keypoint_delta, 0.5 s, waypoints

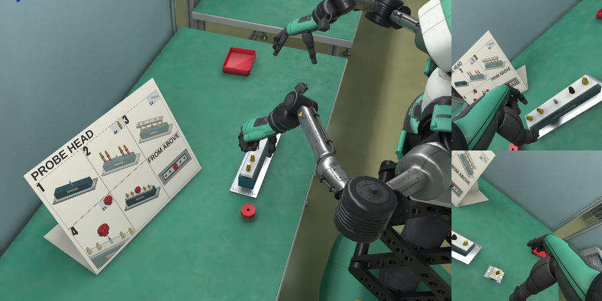R 207 816 1193, 0 100 0, -92 0 40, 96, tips 15 -12 123, 21 106 124, 4 106 125, -13 107 122, -28 104 102. L 84 919 904, 1 100 -1, 94 -1 -33, 37, tips 15 -11 124, 15 -82 125, 6 -44 74, -10 -40 66, -22 -39 59. Base. Camera 1036, 0 71 70, 100 0 0

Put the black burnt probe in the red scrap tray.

R500500500500500500500500500 L510528563504499500495499503t500500500i500500500m500500500r500500500l500500500 B500500500
